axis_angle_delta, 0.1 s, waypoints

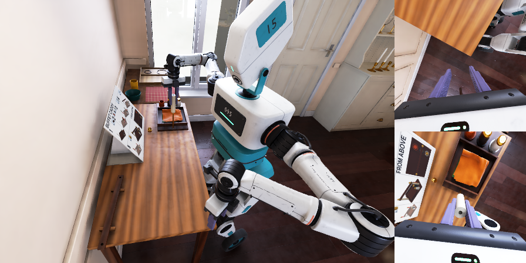R 211 -437 217, 0 0 -100, -100 3 0, 25. L 340 280 178, 0 0 -100, -94 -33 0, 55. Base. Camera 601 499 837, -41 -65 -64, -88 47 9

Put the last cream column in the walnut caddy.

right position: 0.0 0.0 -2.9; rotation: 0.96 0.00 -0.28 0.3; gripper: 0.0
left position: -0.1 0.1 0.0; rotation: 0.05 -0.97 0.25 0.2
base: 0.0 0.0 0.0
